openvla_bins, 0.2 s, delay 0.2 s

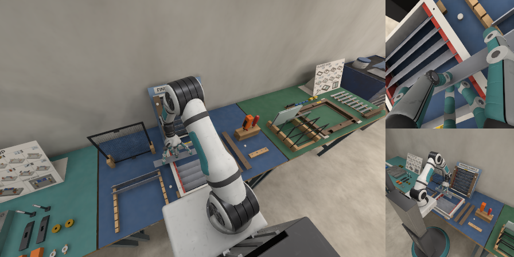R -105 176 916, 18 90 39, -33 -32 89, 0, tips 0 -6 146, 89 -29 145, 6 7 147, -5 7 147, -89 -29 145. Base. Camera 922, 0 -64 -77

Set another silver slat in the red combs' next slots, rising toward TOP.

150 116 143 122 131 126 13 128 128 128 128 128 128 128 128 128 128 128 128 128 128 128 128 128 128
